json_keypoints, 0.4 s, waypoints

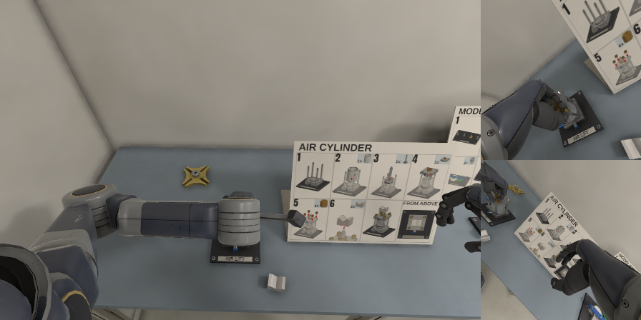R 402 -293 290, 0 0 -100, 87 50 0, 34, tips 15 22 125, 23 71 125, 6 71 125, -10 41 66, -21 39 60. L 414 86 128, 0 0 -100, -97 -24 0, 1, tips 15 -35 124, 16 -58 125, 6 -44 72, -10 -40 64, -21 -39 58. Base. Head 15 45. Camera 112 20 667, 68 18 -71, 26 -97 0
{"right": {"points": [403.0, -293.5, 410.0, 379.0, -306.9, 290.1, 426.0, -279.8, 289.9], "thumb": [15.0, 22.0, 124.6], "index": [23.4, 71.1, 125.4], "middle": [6.0, 71.3, 124.9], "ring": [-9.8, 40.6, 66.2], "little": [-21.5, 38.9, 59.8]}, "left": {"points": [414.0, 86.0, 247.5, 404.0, 84.0, 127.5, 423.9, 89.0, 127.5], "thumb": [15.4, -35.0, 123.7], "index": [15.9, -57.6, 124.7], "middle": [6.3, -43.7, 71.7], "ring": [-9.8, -40.1, 63.9], "little": [-21.5, -39.4, 57.8]}, "base": [0.0, 0.0, 0.000], "head": [0.263, 0.787]}

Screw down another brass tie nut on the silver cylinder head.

{"right": {"points": [402.8, -292.9, 410.1, 378.8, -306.5, 290.2, 425.6, -279.5, 290.0], "thumb": [15.2, 22.0, 124.6], "index": [23.3, 71.0, 125.4], "ring": [-9.8, 40.7, 65.5], "little": [-21.3, 38.9, 59.8]}, "left": {"points": [413.8, 86.4, 247.9, 404.2, 89.7, 127.9, 423.8, 83.9, 127.9], "thumb": [17.0, -52.8, 117.2], "index": [18.9, -41.0, 118.2], "middle": [6.3, -43.7, 67.3], "ring": [-9.7, -40.0, 59.8], "little": [-20.6, -39.9, 55.1]}, "base": [0.2, 0.0, 0.000], "head": [0.263, 0.784]}
